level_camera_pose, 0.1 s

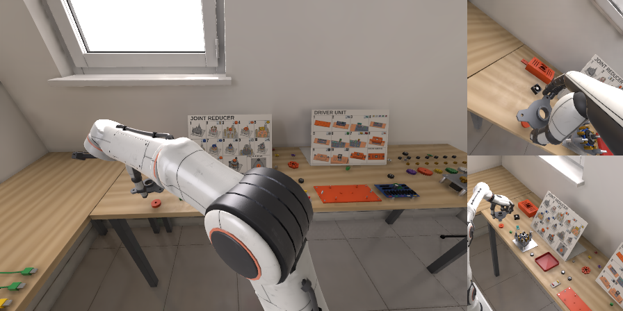R -323 465 511, 0 100 0, -3 0 100, 99, tips 21 8 177, 34 128 178, 8 128 178, -14 61 80, -31 59 72. Base. Camera 585, 0 56 83, 100 0 0
R419616378500600500497500600099t500500500i500500500m500500500r500500500l500500500 B500500500

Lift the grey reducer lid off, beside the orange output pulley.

R419620378499600500496500600084t501519499i499490500m500491499l501500500
